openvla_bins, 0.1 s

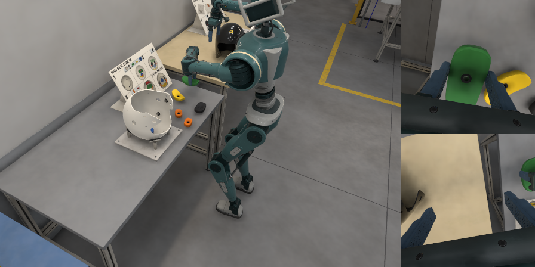R 87 -625 1916, -4 74 68, -44 59 -67, 110. L -53 -341 1932, -4 72 70, -39 63 -67, 57. Base. Camera 1151, 4 -73 -68

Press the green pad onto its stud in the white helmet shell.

128 128 128 128 128 128 255 127 118 114 131 121 119 109 128 128 128
